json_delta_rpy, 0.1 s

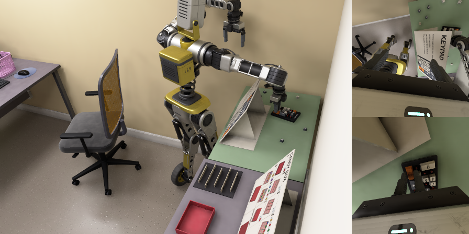R 313 -408 42, 0 0 -100, 99 14 0, 19. L 260 -131 422, 0 0 -100, 0 -100 0, 110. Base. Camera -1010 -1199 1197, 47 64 -61, 74 -66 -12

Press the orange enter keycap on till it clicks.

{"right": {"position": {"x": -0.1, "y": 0.0, "z": 2.0}}}
